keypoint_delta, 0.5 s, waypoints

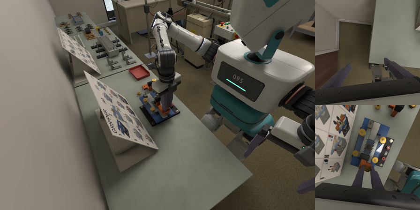R 19 542 496, 0 100 -1, 75 0 66, 23. L 303 444 154, 0 100 0, -70 0 71, 128. Base. Camera 651, -4 73 68, 100 5 0

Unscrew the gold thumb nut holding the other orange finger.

R500500500521501511478500489 L500500500 B500500500
